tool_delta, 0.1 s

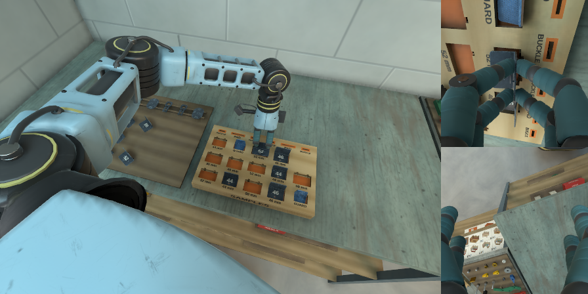R 464 278 -63, 0 100 0, -81 0 59, 112, tips 19 -66 131, 19 66 131, -19 66 131, -19 -66 131. L 131 537 378, 4 98 -18, 26 17 95, 0, tips 18 7 130, 19 -5 131, -19 -6 130, -19 6 130. Base. Head 36 56. Camera 601, 0 83 56, 100 0 0

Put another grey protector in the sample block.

R500500500500500500500t500500500i500500500r500500500 L502501503500500500500t500489495i500520489m500517491r500482490 B500500500
